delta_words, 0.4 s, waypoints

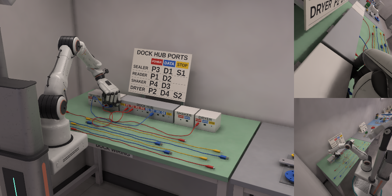R -241 797 1992, -6 100 -2, 83 4 -55, 0, tips 18 52 154, 25 83 157, 9 64 89, -14 61 80, -31 60 72. Base. Camera 831, 0 35 94, 100 1 0

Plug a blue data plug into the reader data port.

R left 1 near 2 ccw 1 open 1t510523488i505477485m500499500r500500500l501500500 B500500500
